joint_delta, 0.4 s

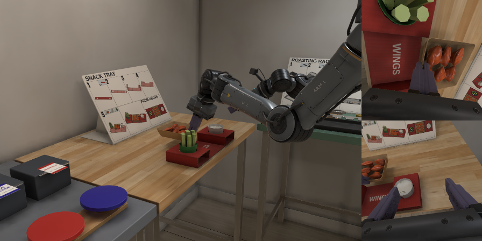R joints 17 43 -53 122 24 -66 -138, 525 -180 136, 82 0 -57, 0 -100 0, 94. L joints 31 -5 -29 77 -5 -86 -57, 622 19 80, 39 -1 -92, 92 -3 39, 2. Torso joints 498. Base. Camera 69 1076 461, 48 -83 -28, -87 -50 -1

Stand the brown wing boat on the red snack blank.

R500500501499499500500500 L413551413669528430569498 B500500500
